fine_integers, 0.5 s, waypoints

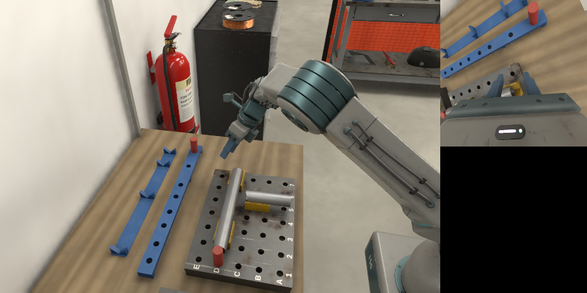R 570 -325 972, 43 13 -89, -26 -93 -26, 43. Base. Camera 407 406 1597, 19 -75 -63, -97 -23 -2
56993,-32538,97175,-28387,4597,-6149,4339,0,0,0

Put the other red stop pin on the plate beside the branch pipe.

67465,-39172,96257,-30353,8762,-9631,4339,0,0,0
